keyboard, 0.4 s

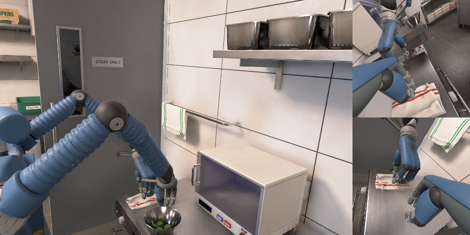R -40 769 1181, 0 100 5, 12 -5 99, 30, tips 26 47 198, 37 103 199, 7 103 199, -22 104 194. L -155 792 1317, -1 100 1, -71 -1 71, 0, tips 25 -66 197, 37 -85 200, 7 -84 200, -22 -85 194. Camera 859, 1 23 97, 100 -4 0

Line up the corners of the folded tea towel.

L> a1 s1 q3 z13 thumb 0 15 2 index 1 -14 1 middle 0 -12 0 ring -1 -10 0
